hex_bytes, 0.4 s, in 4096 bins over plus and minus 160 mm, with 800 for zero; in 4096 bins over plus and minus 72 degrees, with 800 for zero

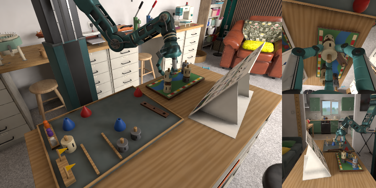R 133 343 700, 0 100 0, -31 0 95, 35, tips 0 -25 152, 22 13 152, -24 14 152. Base. Camera 470, -1 56 83, 100 2 0

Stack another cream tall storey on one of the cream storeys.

7FC7FE8768097FC800DD9800800800800800800800800800800800800
